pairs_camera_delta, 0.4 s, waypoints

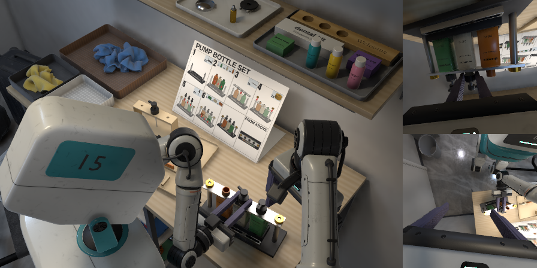R 184 181 850, 1 67 75, -54 -62 57, 128. L 123 195 1267, 68 -50 54, -74 -50 46, 31. Base. Camera 1226, -1 -67 -74

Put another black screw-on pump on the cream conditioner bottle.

R: position x=+0 y=+0 z=+0 | L: position x=+0 y=+1 z=+1 rotation rx=-0.2 ry=+0.0 rz=+0.1 grip=+31 | base forward=+0 left=+0 turn_left=+0.0
